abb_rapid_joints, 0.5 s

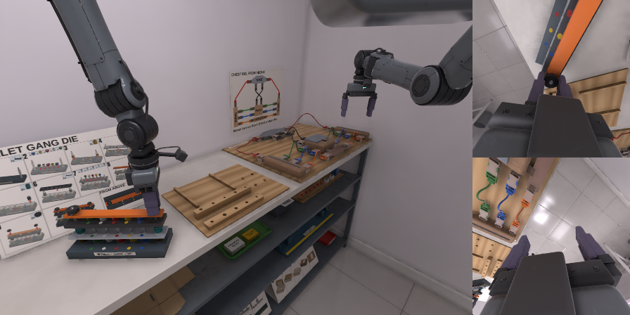R joints 30 -3 -4 74 -4 -104 9, 590 -188 259, 0 0 -100, 0 -100 0, 94. L joints -21 96 -64 114 -5 -18 -159, 75 501 134, 0 0 -100, 96 29 0, 28. Torso joints 788. Base. Camera -407 239 490, 91 8 -40, 8 -100 -2
T_ROB_R: MoveAbsJ [29.5,-3.3,-4.0,74.1,-3.9,-103.8,8.9], vmax, fine, tool0;
T_ROB_R: g_MoveTo 94.0;
T_ROB_L: MoveAbsJ [-21.2,96.3,-63.9,114.3,-4.9,-18.4,-158.8], vmax, fine, tool0;
T_ROB_L: g_MoveTo 27.7;
Set_torso [787.7];
Set_base [0.0,0.0,0.0];

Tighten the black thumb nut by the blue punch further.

T_ROB_L: MoveAbsJ [-21.2,96.2,-63.8,114.4,-5.0,-18.7,-158.9], vmax, fine, tool0;
T_ROB_L: g_MoveTo 38.7;
Set_base [-0.1,0.1,0.0];
